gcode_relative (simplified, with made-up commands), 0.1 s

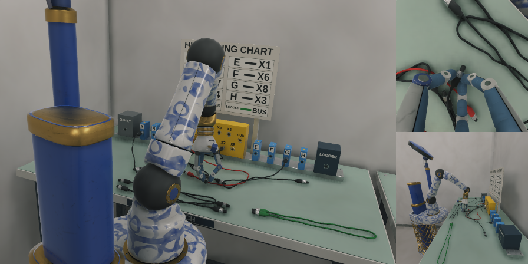R 427 91 39, -18 -17 -97, -36 93 -9, 9, tips 0 -20 146, 2 4 145, -10 6 143. Base. Camera -480 -447 545, 80 51 -31, 55 -83 6

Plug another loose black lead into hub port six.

G91 G1 X0.1 Y0.5 Z8.7 A0.0 B0.0 C0.0 S0.0
M100 (index) 0.5 -1.1 -0.3
M100 (middle) 0.8 0.0 -1.0
